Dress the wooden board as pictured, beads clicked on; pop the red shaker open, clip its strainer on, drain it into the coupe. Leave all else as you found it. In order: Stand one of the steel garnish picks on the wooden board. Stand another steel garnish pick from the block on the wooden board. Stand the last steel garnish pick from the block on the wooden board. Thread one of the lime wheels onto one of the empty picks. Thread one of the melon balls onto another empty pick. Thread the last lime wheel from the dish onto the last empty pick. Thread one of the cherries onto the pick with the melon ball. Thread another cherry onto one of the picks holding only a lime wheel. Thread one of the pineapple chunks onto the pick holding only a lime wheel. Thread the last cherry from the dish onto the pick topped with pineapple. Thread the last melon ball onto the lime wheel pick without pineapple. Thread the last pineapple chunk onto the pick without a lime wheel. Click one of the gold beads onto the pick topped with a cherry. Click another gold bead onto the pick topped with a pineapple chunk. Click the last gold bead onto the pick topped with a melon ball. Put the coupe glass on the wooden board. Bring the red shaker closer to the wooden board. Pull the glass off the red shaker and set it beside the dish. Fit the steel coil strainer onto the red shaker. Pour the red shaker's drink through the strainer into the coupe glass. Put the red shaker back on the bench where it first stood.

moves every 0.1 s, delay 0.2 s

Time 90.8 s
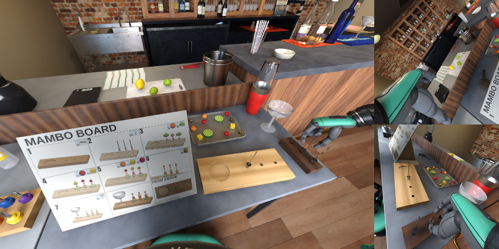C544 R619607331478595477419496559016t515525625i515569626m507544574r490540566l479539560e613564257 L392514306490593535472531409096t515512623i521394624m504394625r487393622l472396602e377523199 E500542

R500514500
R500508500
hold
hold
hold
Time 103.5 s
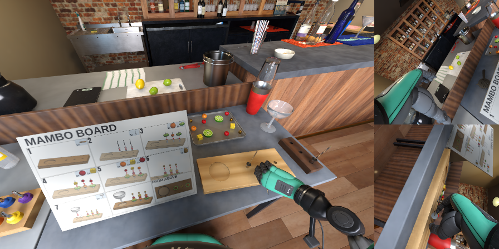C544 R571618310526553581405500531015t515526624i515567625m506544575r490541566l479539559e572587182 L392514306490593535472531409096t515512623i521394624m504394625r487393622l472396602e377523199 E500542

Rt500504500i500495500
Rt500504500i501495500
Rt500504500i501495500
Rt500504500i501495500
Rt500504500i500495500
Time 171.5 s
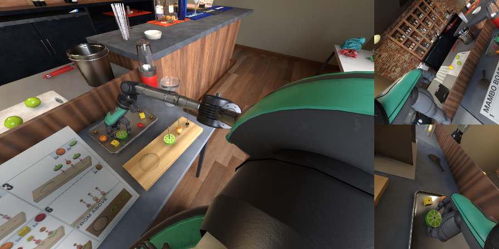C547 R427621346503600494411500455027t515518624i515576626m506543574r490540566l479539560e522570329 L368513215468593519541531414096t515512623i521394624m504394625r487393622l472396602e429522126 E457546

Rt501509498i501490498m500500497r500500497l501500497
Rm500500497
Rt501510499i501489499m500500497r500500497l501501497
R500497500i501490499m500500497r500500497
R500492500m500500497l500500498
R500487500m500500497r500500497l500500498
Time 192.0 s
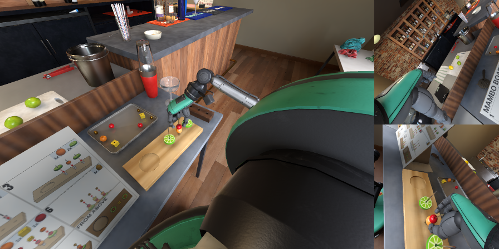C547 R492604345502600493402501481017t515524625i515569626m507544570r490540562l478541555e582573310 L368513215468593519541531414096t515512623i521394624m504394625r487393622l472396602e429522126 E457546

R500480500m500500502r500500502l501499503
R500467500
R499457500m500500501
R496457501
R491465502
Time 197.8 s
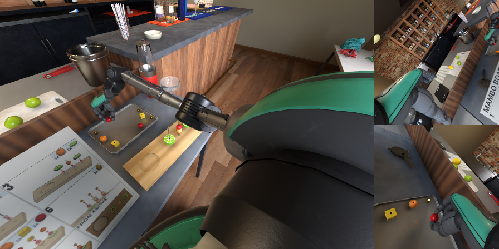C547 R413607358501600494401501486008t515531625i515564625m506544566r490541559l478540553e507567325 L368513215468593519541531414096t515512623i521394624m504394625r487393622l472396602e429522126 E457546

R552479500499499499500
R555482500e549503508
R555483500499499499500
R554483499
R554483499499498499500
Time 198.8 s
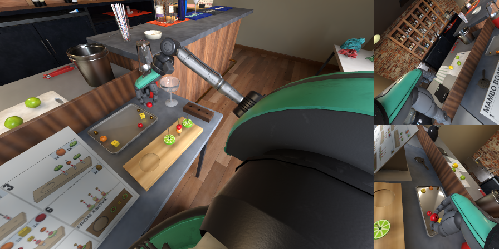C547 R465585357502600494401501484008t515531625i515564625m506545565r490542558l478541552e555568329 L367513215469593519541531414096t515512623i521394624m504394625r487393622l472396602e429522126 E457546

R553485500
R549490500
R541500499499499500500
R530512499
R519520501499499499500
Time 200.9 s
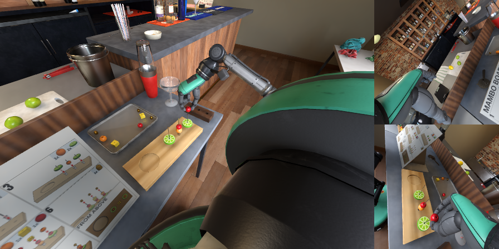C547 R502591357502600493402501481008t515531625i515564625m506545565r490542558l478541552e584565315 L368513215468593519541531414096t515512623i521394624m504394625r487393622l472396602e429522126 E457546

R500523500
R500527501
R500526500
R500523500
R500518500
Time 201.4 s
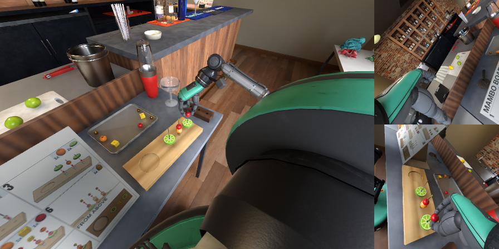C547 R502600357502600493402501481008t515531625i515564625m506545565r490542558l478541552e583568313 L368513215468593519541531414096t515512623i521394624m504394625r487393622l472396602e429522126 E457546

R500513500
R500507500501500500500
hold
hold
hold
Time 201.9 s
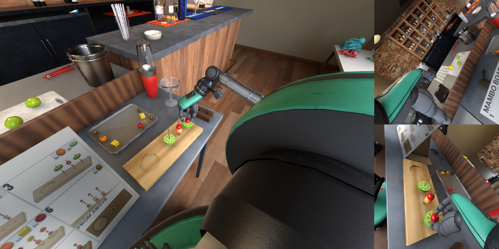C547 R502609357502600493402501481008t515531625i515564625m506545565r490542558l478541552e583571311 L368513215468593519541531414096t515512623i521394624m504394625r487393622l472396602e429522126 E457546

Rt502506498i501495499
Rt500502500i500498500
Rt500499500i500501500
Rt499499500i500501500
Rt500498500i500502500
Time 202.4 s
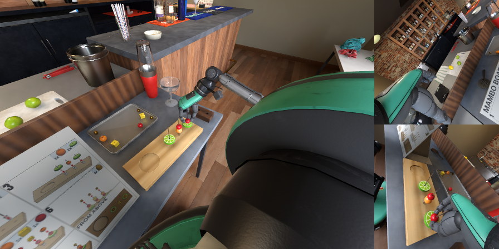C547 R502609357502600494402501481009t516531625i515565626m506545565r490542558l478541552e583571310 L368513215468593519541531414096t515512623i521394624m504394625r487393622l472396602e429522126 E457546

Rt500498500i500502500
Rt500496500i500503500
Rt500496500i500502500m500500502r500499502l500500502
Rm500501504r500499504
Rm500499507l501498504
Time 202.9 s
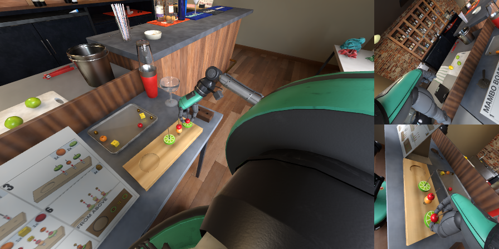C547 R502609357502600494402501481013t515528625i515568626m506545565r490542558l478541552e583571310 L368513215468593519541531414096t515512623i521394624m504394625r487393622l472396602e429522126 E457546

R500498500m500498505l500499503
R500489500m500500502r500500502l500500503
R500478500m500500502r500500502l500500502
R500464500m500500502r500500502
R499454500m500500502r500500502
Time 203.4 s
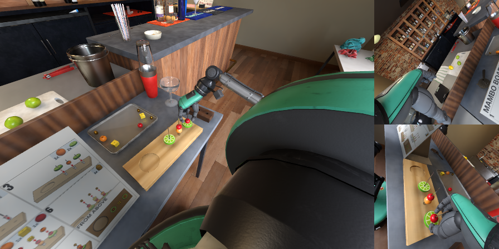C547 R502607357502600493402501481016t515525625i515569626m507543571r490541562l478540557e583570311 L368513215468593519541531414096t515512623i521394624m504394625r487393622l472396602e429522126 E457546

R497454501500502500500m500500502r500500502l500500501
R495461502500505500500
R491474503499508500500
R486486504499509500500l501499501
R481496507500512500500
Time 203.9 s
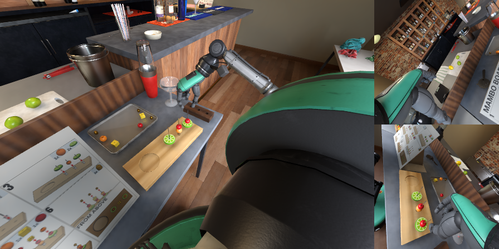C547 R501586357502600494401501484016t515525625i515569626m507543574r490540565l478540559e583564316 L367513215468593519541531414096t515512623i521394624m504394625r487393622l472396602e429522126 E457546

R476502509500515500500
R471507510501517500500
R467510512501519501500
R466511512501520501500
R467511512501520501500
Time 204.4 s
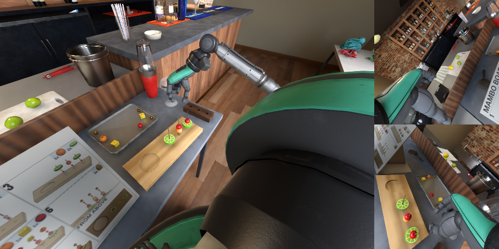C547 R490584361501600493400502508016t515525625i515569626m507543574r490540566l479539560e579560321 L368513215468593519541531414096t515512623i521394624m504394625r487393622l472396602e429522126 E457546

R467511511501520501500
R468511511500520500500
R468511511501520500500
R467511511501520501500
R466511511501520501500
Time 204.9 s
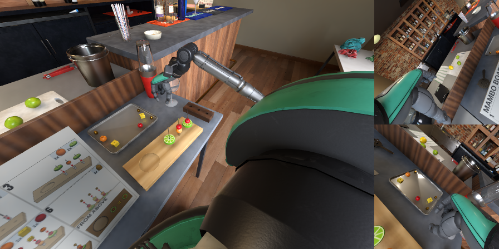C547 R472589367498600493410502543016t515525625i515569626m507543574r490540566l479539560e567566326 L368513215468593519541531414096t515512623i521394624m504394625r487393622l472396602e429522126 E457546

R466511511501520500500
R466512511501519500500
R467515510501519500500
R472520509501517500500
R478524507501514500500
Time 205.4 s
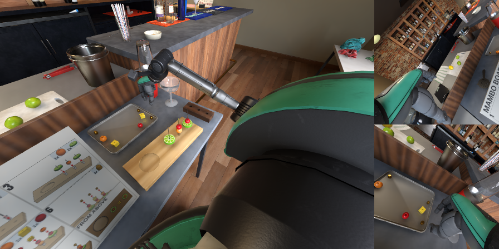C547 R453595374495600494433501574016t515525625i515569626m507543574r490540566l479539560e545574328 L368513215468593519541531414096t515512623i521394624m504394625r487393622l472396602e429522126 E457546

R486524504501510500500
R493521502501506500500
R498513501501503500500
hold
R500501499
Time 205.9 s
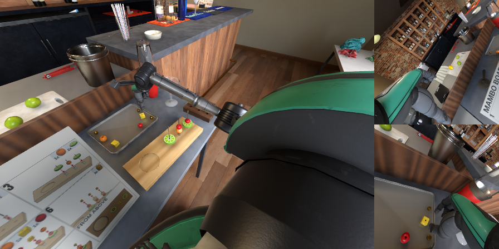C547 R444606377494600496449501586016t515525625i515569626m507543574r490540566l479539560e537577326 L368513215468593519541531414096t515512623i521394624m504394625r487393622l472396602e429522126 E457546

hold
R500502500t500498500i500501500
R499510499500503500500
R498520498499505500500
R498526498499504500500
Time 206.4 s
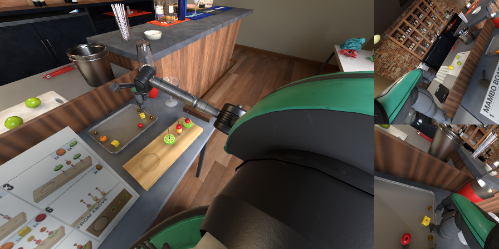C547 R444607377494600496449500586017t515525625i515569626m507543574r490540566l479539560e537577326 L367513215468593519541531414096t515512623i521394624m504394625r487393622l472396602e429522126 E457546

R499527499500502500500
R500523499
R500516500
R500509500
hold
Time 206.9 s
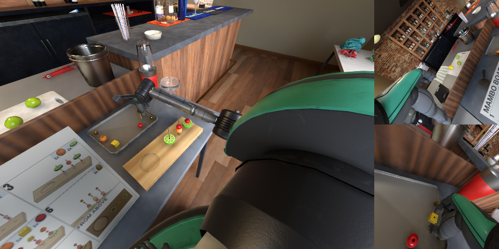C547 R443620376494600496454501589019t515523625i515570626m507543574r490540566l479539560e536582322 L368513215468593519541531414096t515512623i521394624m504394625r487393622l472396602e429522126 E457546

hold
Ri499501500
hold
R501501500
R501499500i500502500
hold
R500499500
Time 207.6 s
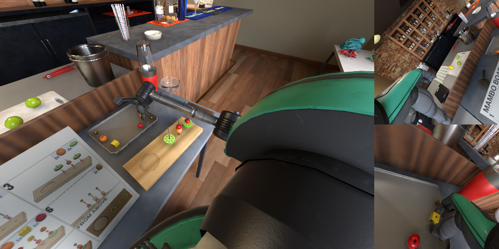C547 R443621377494600496454500589018t515523625i515570625m507543574r490540566l479539560e536582322 L367513215468593519541531414096t515512623i521394624m504394625r487393622l472396602e429522126 E457546

hold
hold
R500499500i500499500
hold
R500499500
hold
R500499500
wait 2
Rt500504500i500497500
Rt500506500i500495500
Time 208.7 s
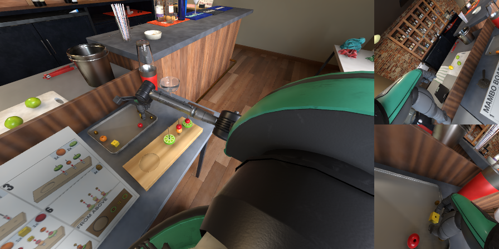C547 R443620376494600496454501589019t515523625i515570625m507543574r490540566l479539560e536581322 L368513215468593519541531414096t515512623i521394624m504394625r487393622l472396602e429522126 E457546

Rt500506500i500495500
Rt500506500i500495500
Rt500505500i500495500
Ri500497500
Rt501505498i501496498m500500499l500500499
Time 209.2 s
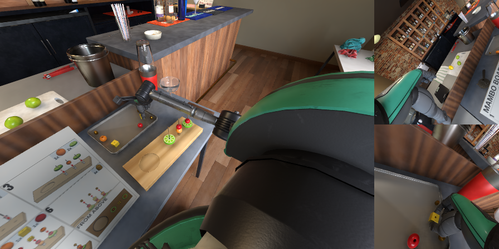C547 R443620376494600496454501589009t515530625i515565626m507543574r490540566l479539560e536581322 L368513215468593519541531414096t515512623i521394624m504394625r487393622l472396602e429522126 E457546

Rt501508497i501493497m500500497r500500497l500500497
Ri501493498l501500497
Rt500508498i501492498m500500497r500500497
Rm500500497r500500497l501501497
Rm500500497
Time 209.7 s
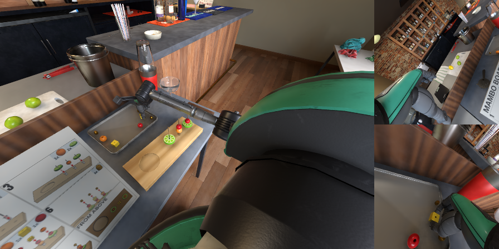C547 R443620376494600496454501589007t515532624i515564625m507544572r490540563l479539557e536581322 L368513215468593519541531414096t515512623i521394624m504394625r487393622l472396602e429522126 E457546

hold
R500498500m500500497r500501497l500500498
R500491500
R500481500
R501473499500498500500t501507499i501493499m500501498r499501499l500501499
